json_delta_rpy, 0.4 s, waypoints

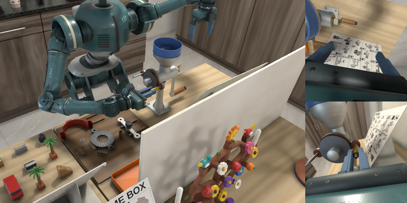R 473 -39 974, 1 100 -1, 100 -1 0, 14. L 440 265 1150, 0 0 -100, 0 100 0, 110. Base. Camera 1192 -697 1682, -58 54 -62, 64 77 7

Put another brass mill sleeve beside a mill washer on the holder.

{"right": {"position": {"x": 10.3, "y": -100.8, "z": -10.1}, "rotation": {"roll": -10.1, "pitch": 0.5, "yaw": 0.1}, "grip": 0.09}, "left": {"position": {"x": 0.0, "y": -0.1, "z": 0.1}}, "base": {"forward": -0.1, "left": 0.0, "turn_left": 0.0}}
